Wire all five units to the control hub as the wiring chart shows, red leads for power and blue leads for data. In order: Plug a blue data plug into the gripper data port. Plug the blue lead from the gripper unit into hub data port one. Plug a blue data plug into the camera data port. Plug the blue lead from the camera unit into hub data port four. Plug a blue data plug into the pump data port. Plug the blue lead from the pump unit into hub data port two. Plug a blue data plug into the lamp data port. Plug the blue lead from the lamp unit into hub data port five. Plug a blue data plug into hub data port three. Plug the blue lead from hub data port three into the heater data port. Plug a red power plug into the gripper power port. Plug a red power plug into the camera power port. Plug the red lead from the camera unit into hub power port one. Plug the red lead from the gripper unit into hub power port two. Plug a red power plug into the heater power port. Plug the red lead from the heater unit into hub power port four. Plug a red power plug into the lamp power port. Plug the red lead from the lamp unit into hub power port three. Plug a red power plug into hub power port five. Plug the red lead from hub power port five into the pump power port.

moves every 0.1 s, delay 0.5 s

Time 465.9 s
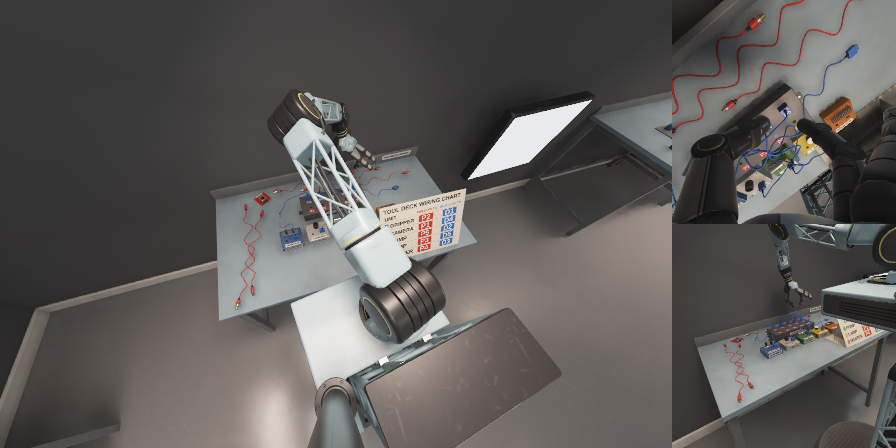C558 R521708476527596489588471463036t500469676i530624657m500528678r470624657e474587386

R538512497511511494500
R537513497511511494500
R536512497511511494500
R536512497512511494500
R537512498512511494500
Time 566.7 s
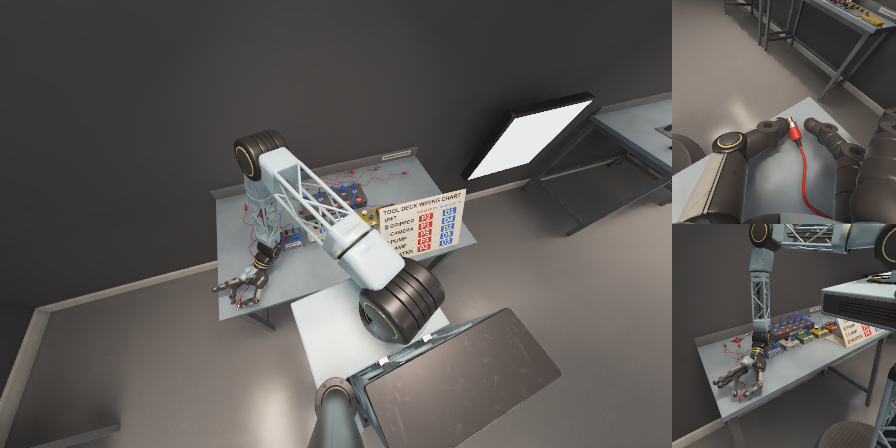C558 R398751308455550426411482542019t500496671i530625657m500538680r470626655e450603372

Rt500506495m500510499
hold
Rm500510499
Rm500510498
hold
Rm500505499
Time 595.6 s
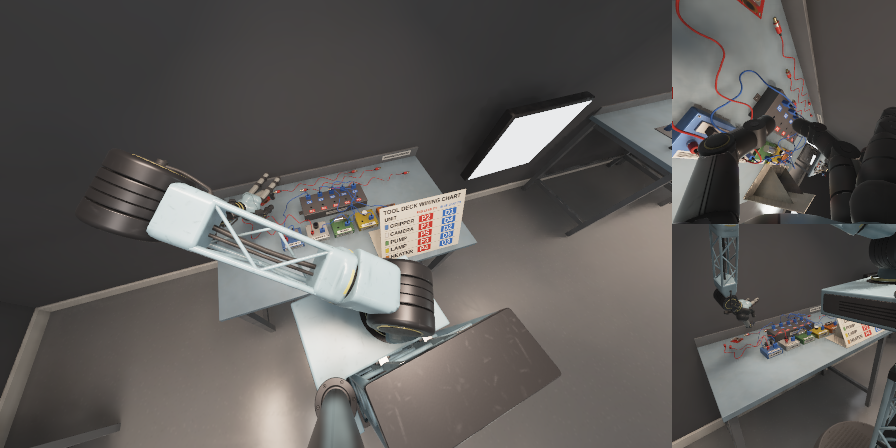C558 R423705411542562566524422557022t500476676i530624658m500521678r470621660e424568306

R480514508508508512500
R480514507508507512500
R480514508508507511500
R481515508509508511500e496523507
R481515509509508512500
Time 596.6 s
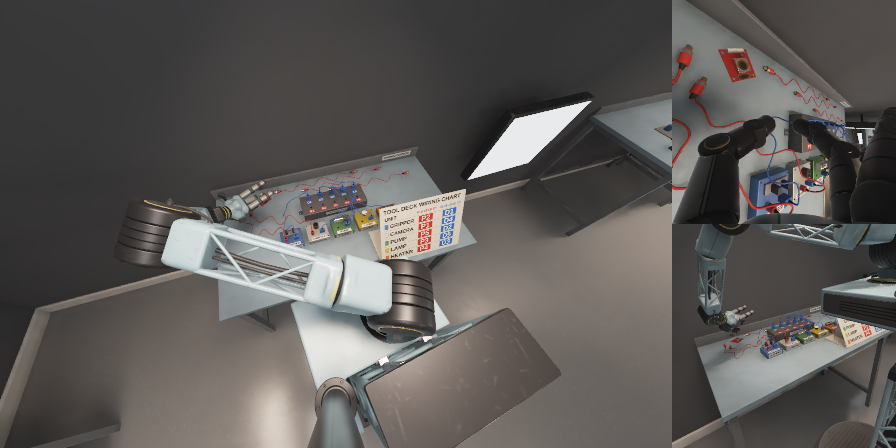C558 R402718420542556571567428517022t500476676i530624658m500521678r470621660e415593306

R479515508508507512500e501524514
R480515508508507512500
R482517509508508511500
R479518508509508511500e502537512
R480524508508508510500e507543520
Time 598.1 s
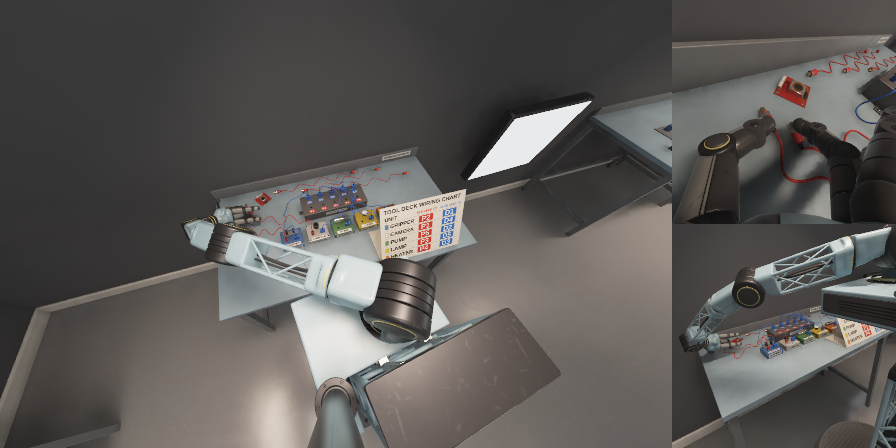C558 R373748433546549574589476460022t500476676i530624658m500521678r470621660e422651328

Rt500526488i500503497m500513501
Rt500522488i500503497m500513501
Rt500514492m500512500
Rm500512500
Rm500512499
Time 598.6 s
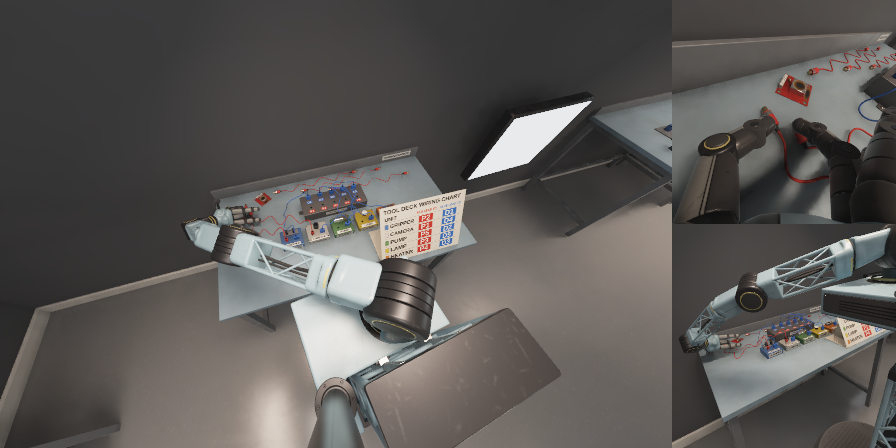C558 R372749433547548574588477460022t500476676i530624658m500522678r470621660e423654329

Ri500503497m500512499
Rm500508499
hold
hold
hold
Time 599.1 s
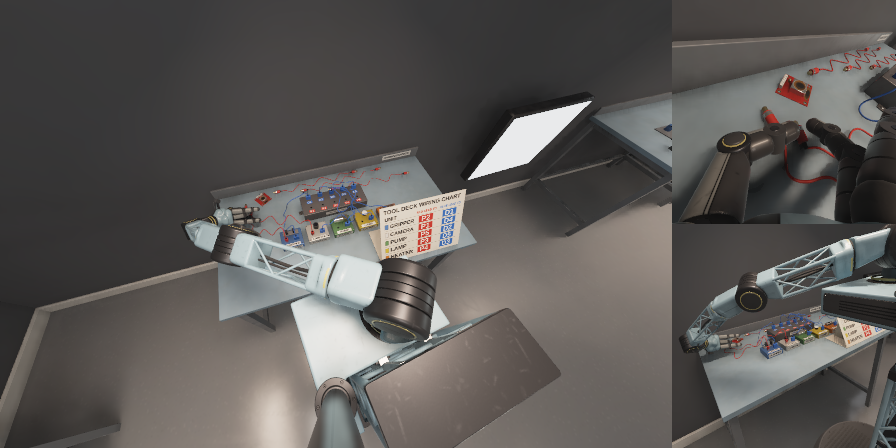C558 R372749433546548574589477460010t500508663i530624657m500541679r470627655e423653329

Re500496503
hold
Re502496507
R500500500e504497509
hold
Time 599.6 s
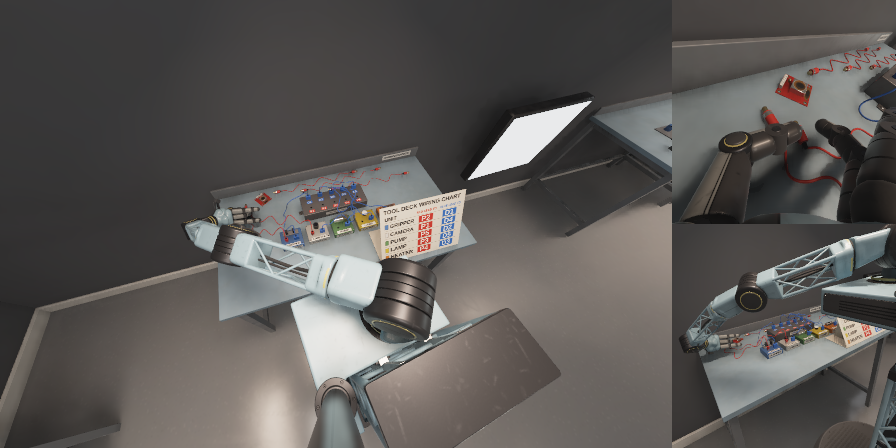C558 R372749433546548574589477460021t500510661i530625657m500554678r470627655e423653329

Re503498507
Re504498508
R502502500
R503505500
R503508500501501499500
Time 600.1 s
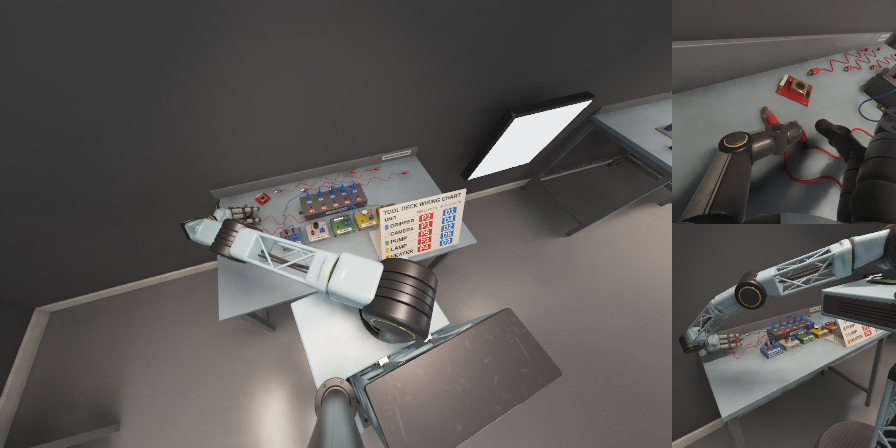C558 R372748433546549574589477460021t500510661i530625657m500554678r470627655e423651332

R503510500
R504511500500501499500
R504509499
R503509499e508519502
R501507500e508517502
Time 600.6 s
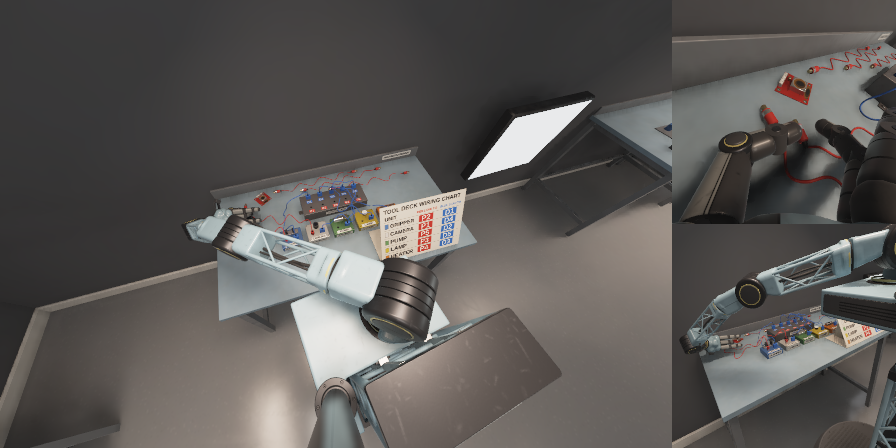C558 R373750433547548574588477460021t500510661i530625657m500554678r470627655e424651335

hold
hold
R500500500
hold
hold
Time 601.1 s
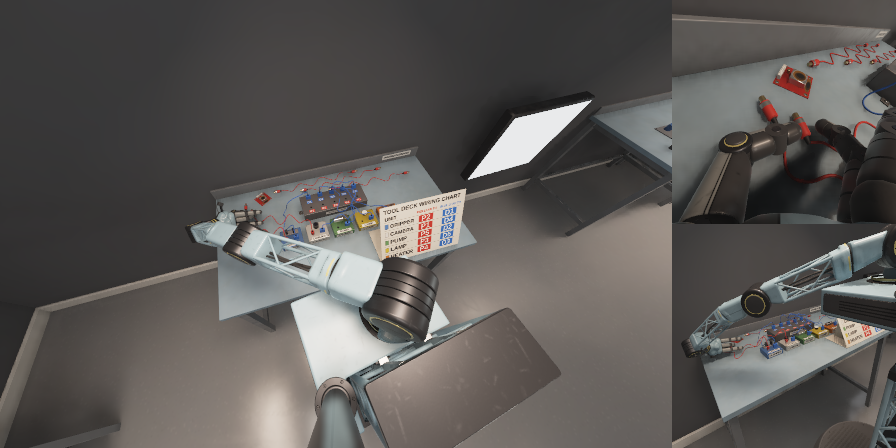C558 R374755432548548574588476458021t500510661i530625657m500554678r470627655e428662335

R501500500
hold
R501501500
R501501500
hold
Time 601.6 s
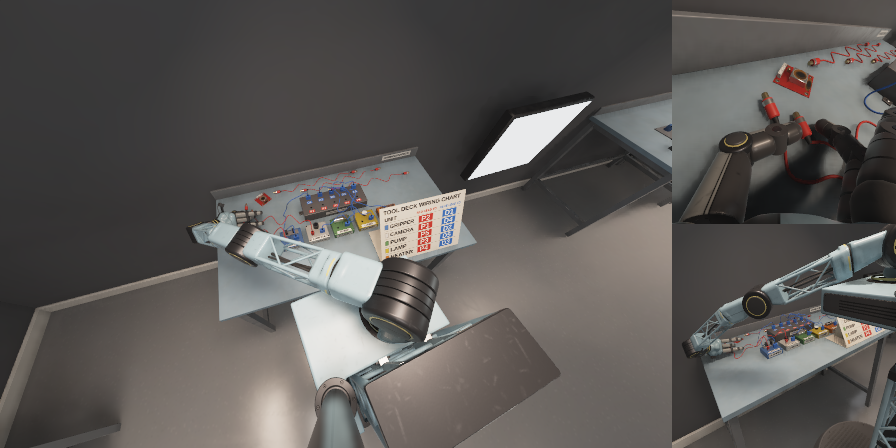C558 R374756433548548574588476458020t500511661i530625657m500554678r470627655e429664335

hold
hold
Rm500486500
Rm500489501
Rm500489501
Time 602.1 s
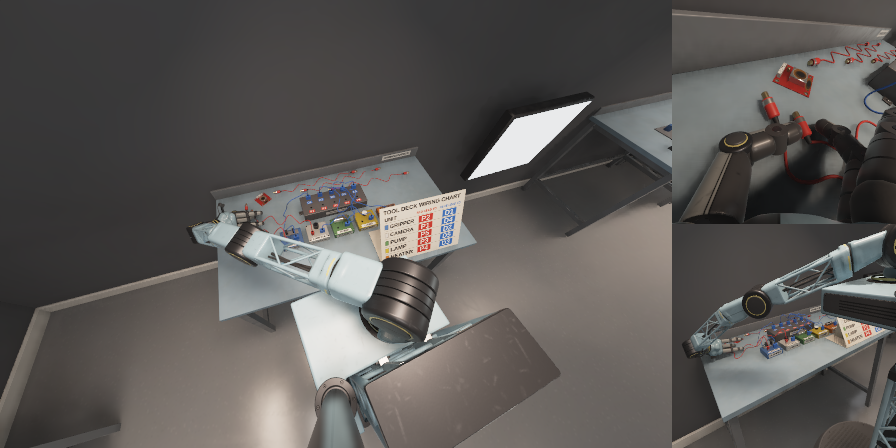C558 R375757433548548574588476458020t500511661i530625657m500554678r470627655e429664335

Rm500490501
Rm500490501
Rt500499501m500490501
Rt500498503m500489500
Rt500496505m500488500
Rt500495506m500489499
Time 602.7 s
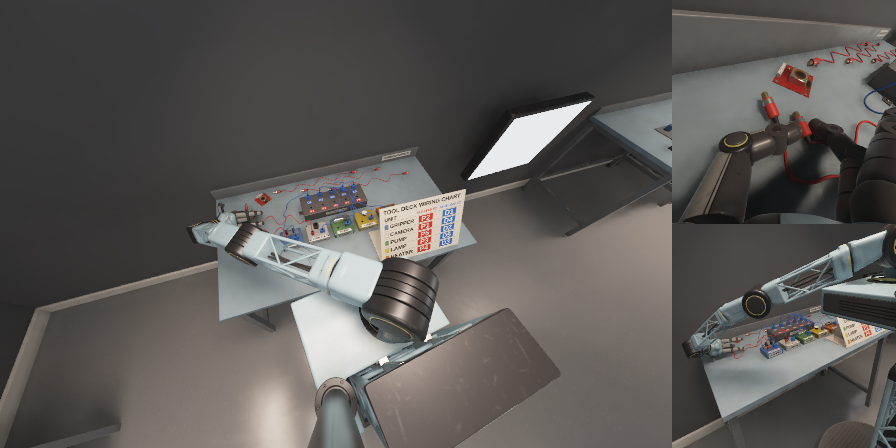C558 R375757433548548574588476458010t500511661i530625657m500544679r470627655e429664335

Rt500495506
hold
hold
hold
hold
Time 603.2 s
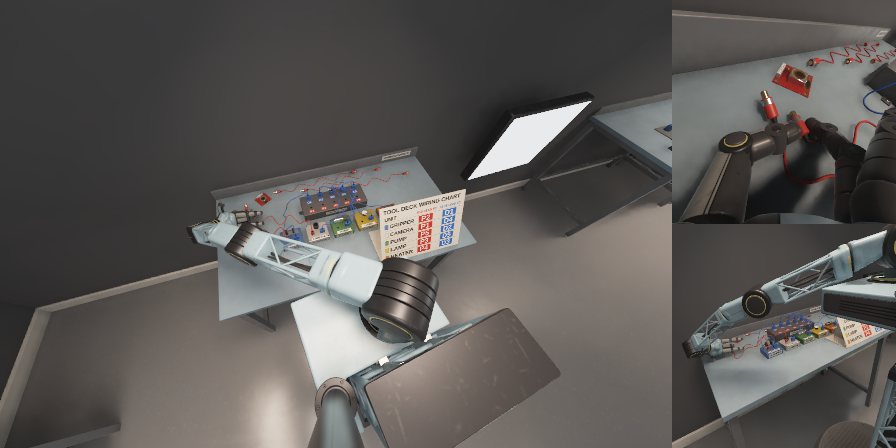C558 R375756433548547574588476458006t500509663i530625657m500539681r470627655e429663335

hold
hold
hold
hold
hold
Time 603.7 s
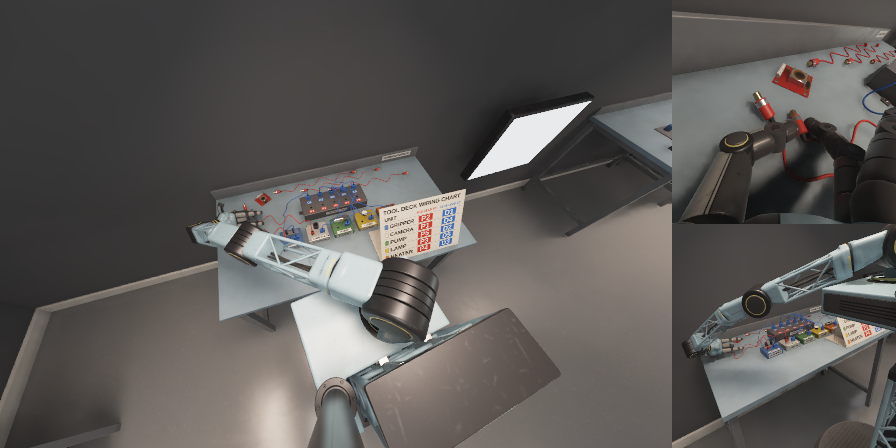C558 R374756433548547574588476458007t500507666i530625657m500538681r470627655e428663335

hold
hold
hold
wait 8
R501502501
R501501501
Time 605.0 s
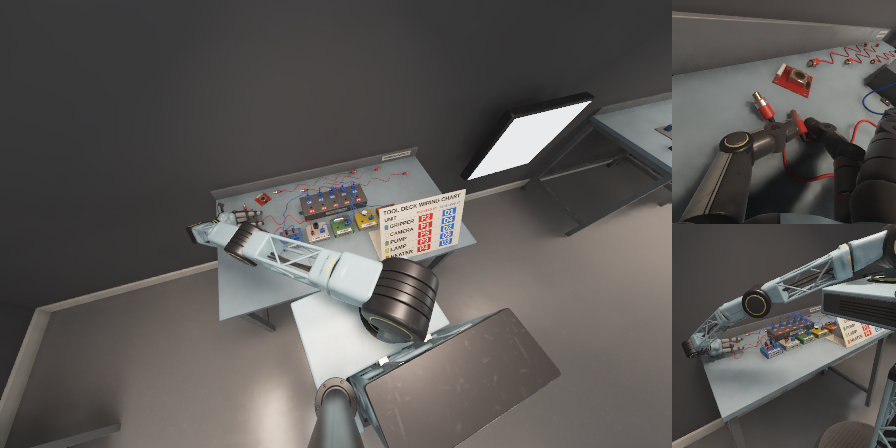C558 R374756433548547574588476458007t500507666i530625657m500538681r470627655e428663335

R501499502
R501498501
R501497501
R500495501
R500494501
R500494500t500502498m500494499
Rt500503497
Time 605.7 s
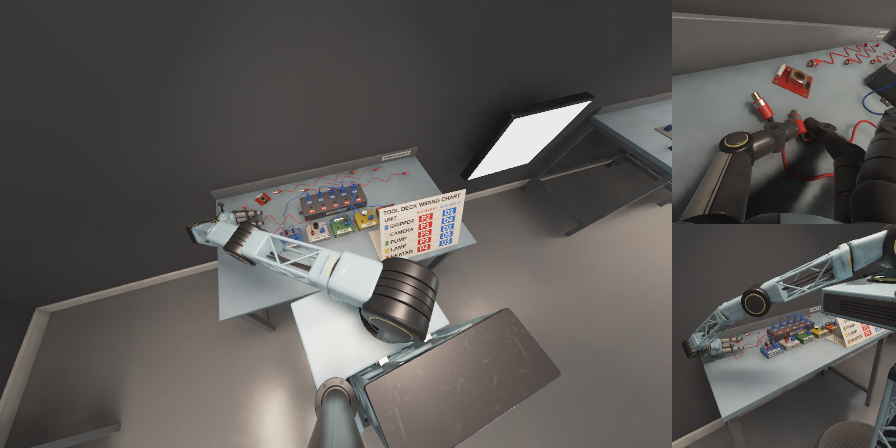C558 R375756433548547574588476458008t500506667i530625657m500537681r470627655e428662335

Rt500504496
hold
hold
hold
hold
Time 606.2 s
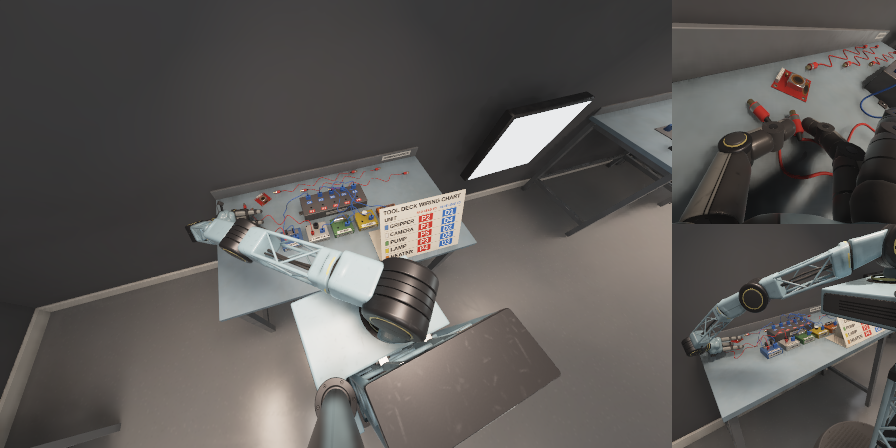C558 R375754433548547574588476458008t500503669i530625657m500535681r470627655e427657336

hold
hold
hold
hold
hold
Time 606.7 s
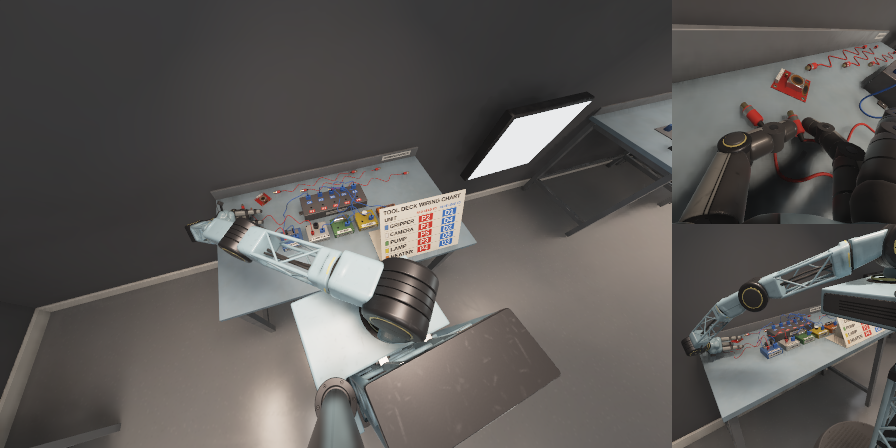C558 R375753433548548574588476458007t500505666i530625657m500535681r470627655e427657336

hold
hold
hold
hold
hold
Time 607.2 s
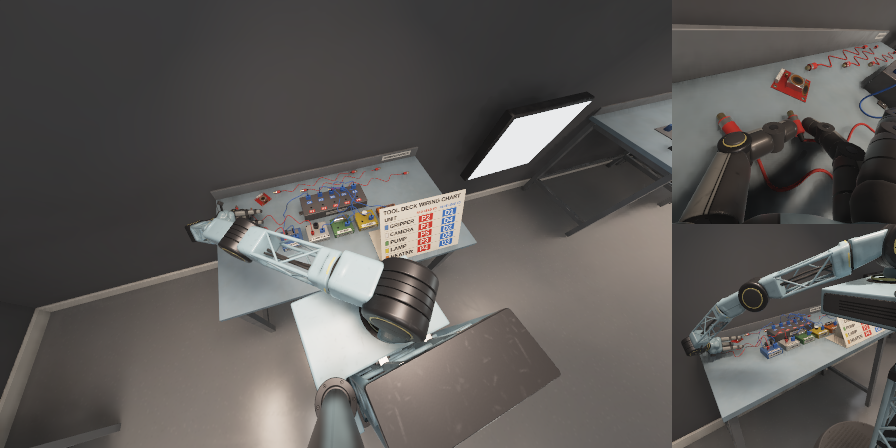C558 R375753433548547574588476458007t500505666i530625657m500535681r470627655e427657336

hold
R500501500
R500502500
R501504500
R501504500
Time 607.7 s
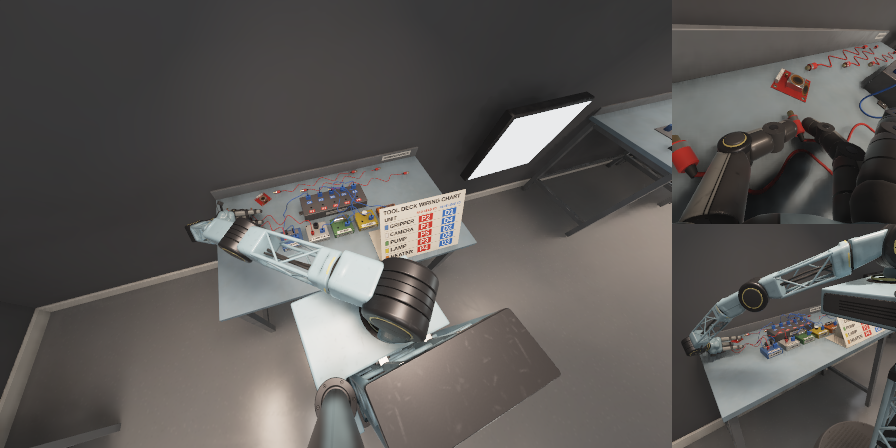C558 R375753433548547574588476458007t500505666i530625657m500535681r470627655e427657336

R500503500
R500502500
hold
hold
hold
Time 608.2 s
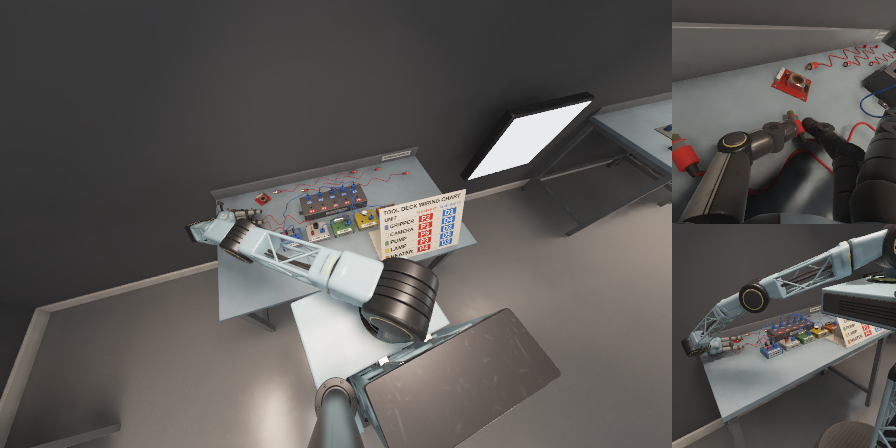C558 R375754433548548574588476458007t500505666i530625657m500535681r470627655e427658336

hold
Rt500501500m500516501
Rt500500499m500517501
Rt500499500m500517501
Rt500499500m500511498
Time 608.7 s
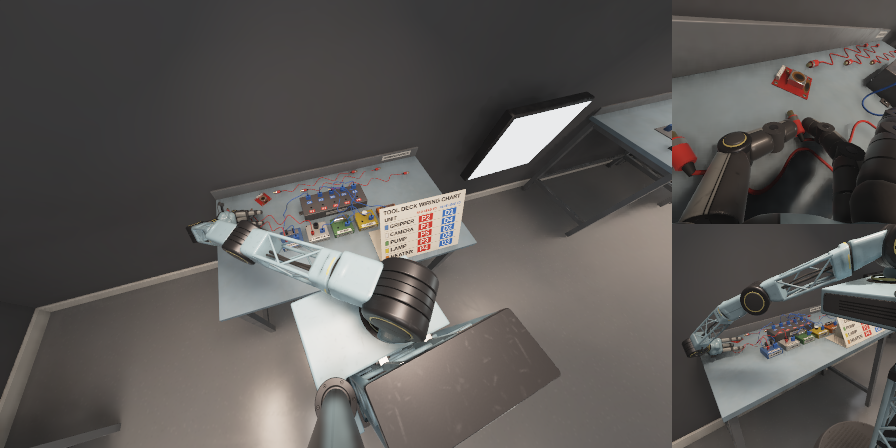C558 R375755433548548574588476458007t500505666i530625657m500535681r470627655e428660336

Rm500507497
hold
Rm500500497
hold
hold
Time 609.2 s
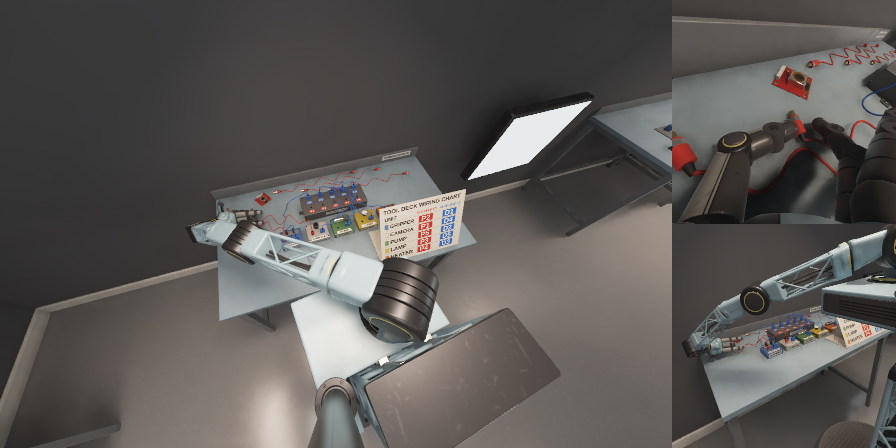C558 R375755433548547574588476458023t500505666i530625657m500551682r470627655e428660336

hold
hold
Rt500506495
hold
hold
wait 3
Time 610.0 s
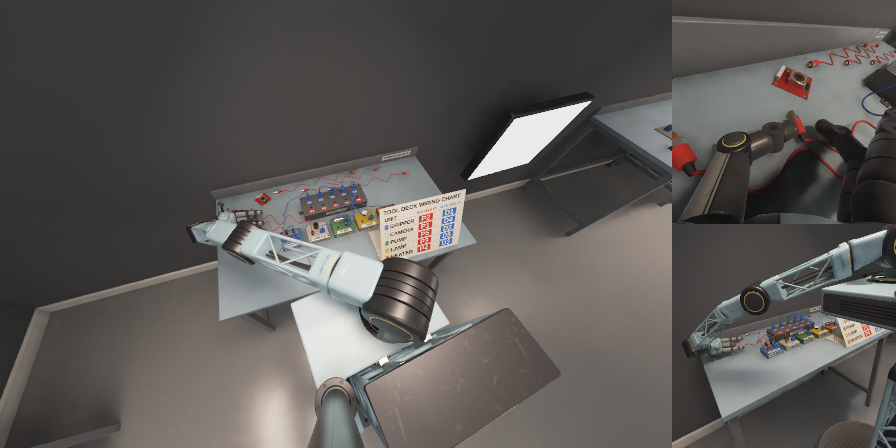C558 R375755433548547574588476458026t500505666i530625657m500554678r470627655e428660336

hold
hold
hold
R500501501500501499500
hold
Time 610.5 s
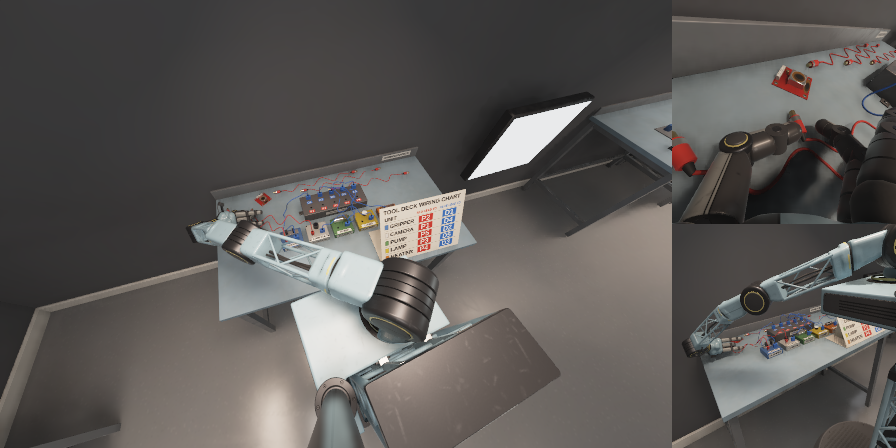C558 R375755433548547574588476458021t500510662i530625657m500554678r470627655e428660336

hold
hold
hold
hold
hold
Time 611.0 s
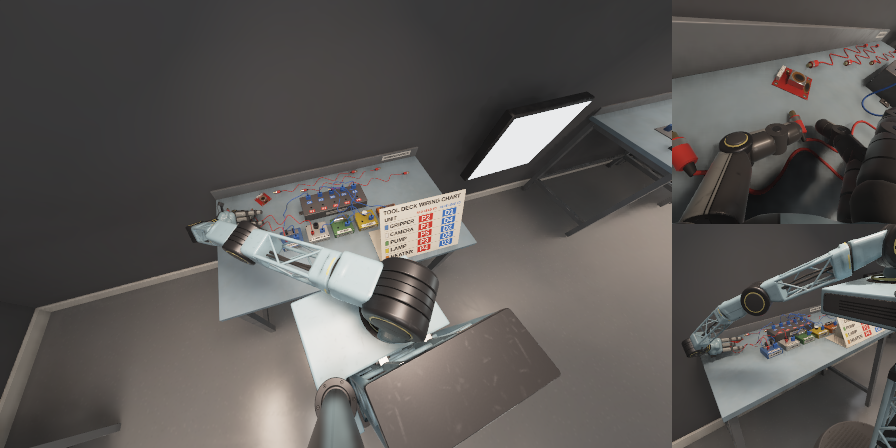C558 R375755433549547573587475458021t500511661i530625656m500554678r470627655e429663335

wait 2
R500498500
R499495500
R498493501
R498493501
hold
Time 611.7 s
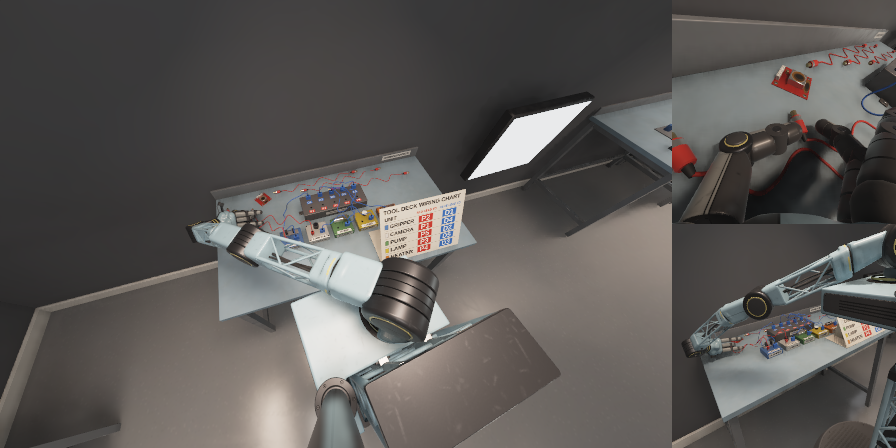C558 R375755433549547573587475458020t500511661i530625656m500554678r470627655e429665335

hold
hold
R500499500
Re496492500
Re493488501
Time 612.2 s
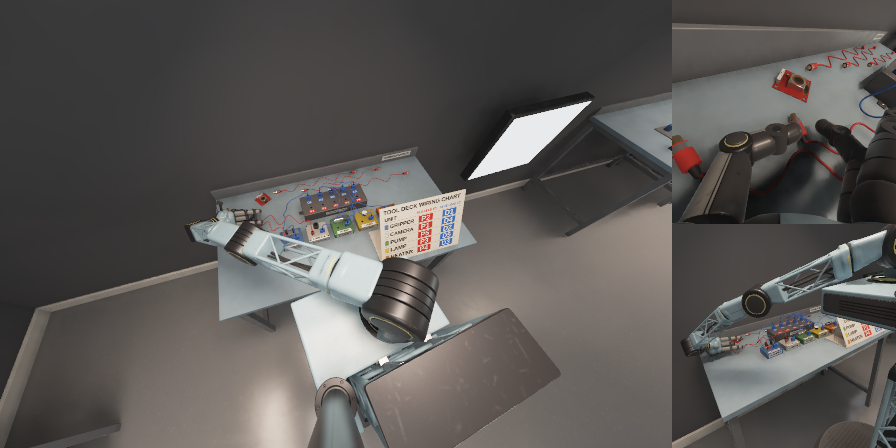C558 R374753433549547573587475458020t500511661i530625656m500554678r470627655e429663336

R500499500e493488501
R500498500500500500500e494489501
Re494490501
Re494491501
Re494492501
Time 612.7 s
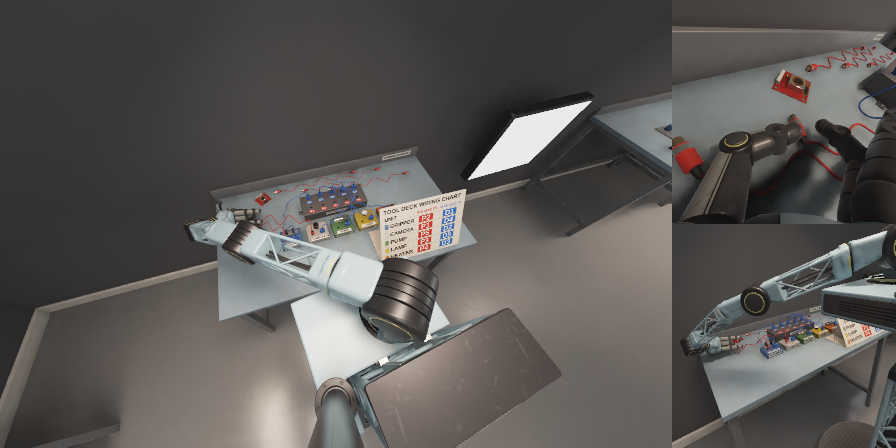C558 R374752433549547573587475458020t500511661i530625656m500554678r470627655e428660336

Re495493501
Re496495501
Re497497501
Re498498501
Re498499500
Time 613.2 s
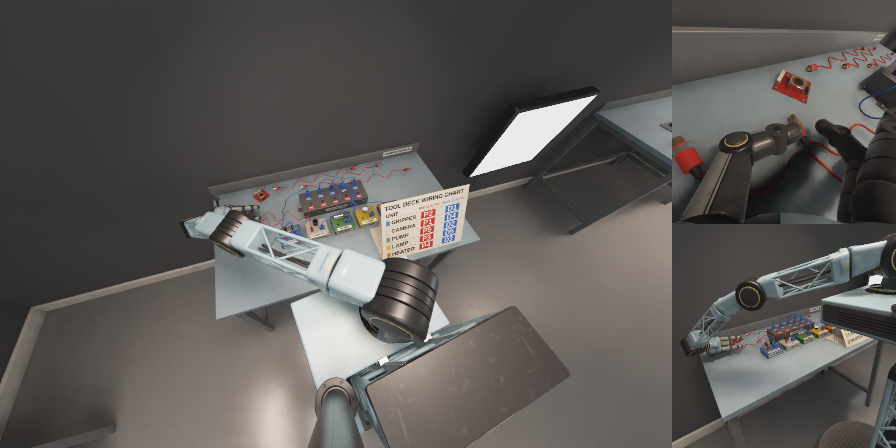C558 R374743433549547574587475458020t500511661i530625656m500554678r470627655e424646336

Re498500499
R500501499e499501500
hold
hold
hold
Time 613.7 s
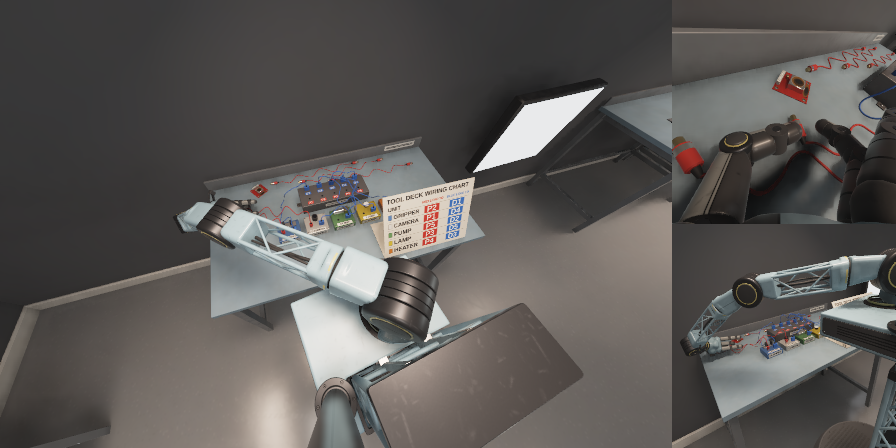C558 R374733433549547574587475458020t500511661i530625656m500554678r470627655e422632336

R501501500
hold
hold
R499501502500501499500
R499504504500502499500
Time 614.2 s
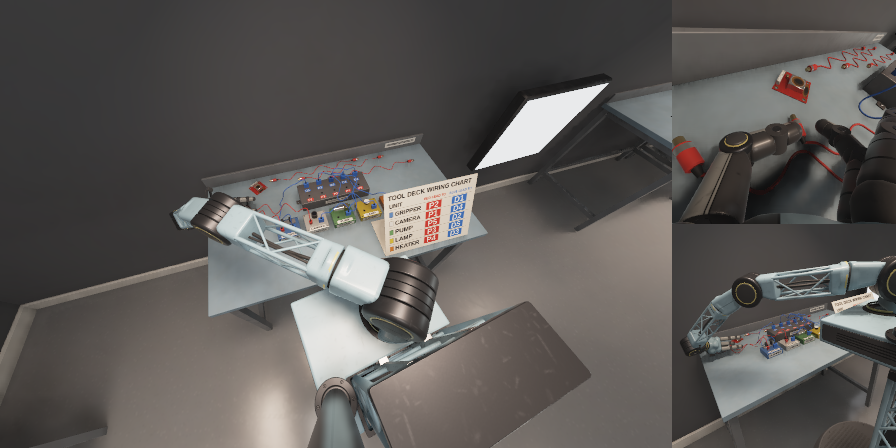C558 R374728433549547573587475458020t500511661i530625656m500554678r470627655e422627336

R500507505500502498500
R500506505500502498500
R501506502
R502506501
hold
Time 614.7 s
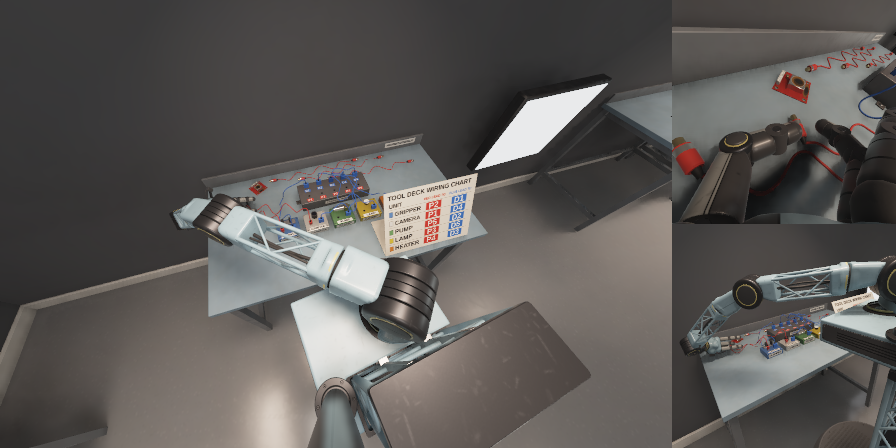C558 R374728434550547573586474457020t500511661i530625656m500554678r470627655e422629337

hold
hold
hold
hold
R501501499
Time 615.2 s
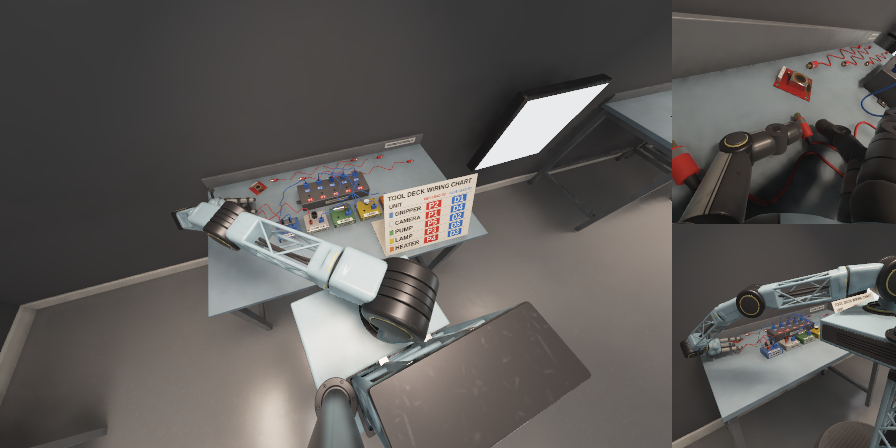C558 R374732435553546571585473455020t500511661i530625656m500554678r470627655e424639338

hold
R501501499
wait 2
Rt500499501m500488500
Rt500497503m500489501
Rt500495505m500489502
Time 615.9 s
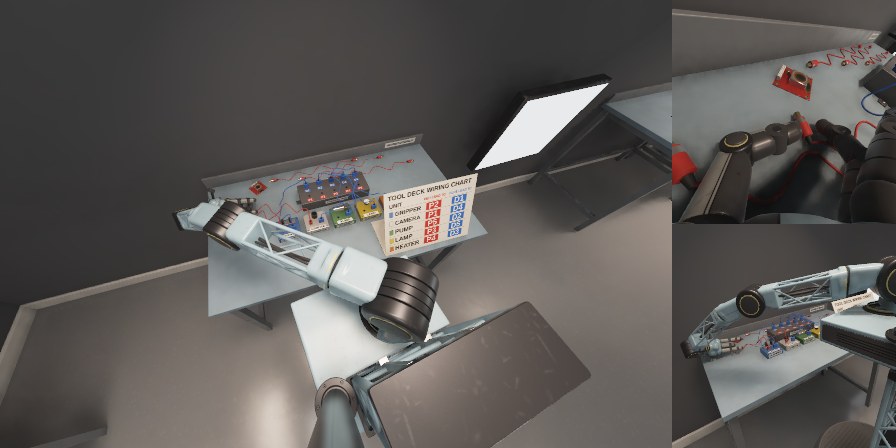C558 R374732435553546572585473455020t500511661i530625656m500554678r470627655e423639338

Rt500493506m500490501
Rt500493507m500489501
Rt500493506m500488500
Rm500487500
Rt500495502m500487498
Rt500497500m500488498
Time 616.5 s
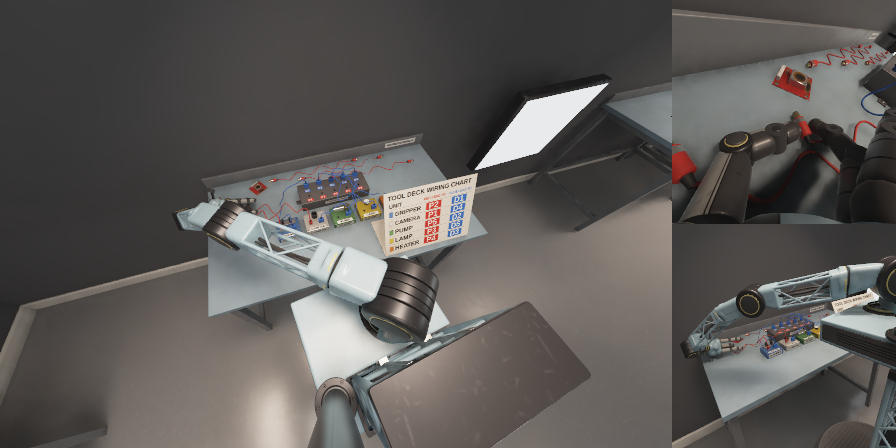C558 R374732435553546572585473455011t500509663i530625656m500544679r470627655e423638338

Rt500499498
Rt500502496
Rt500504496
Rt500506495
Rt500507496
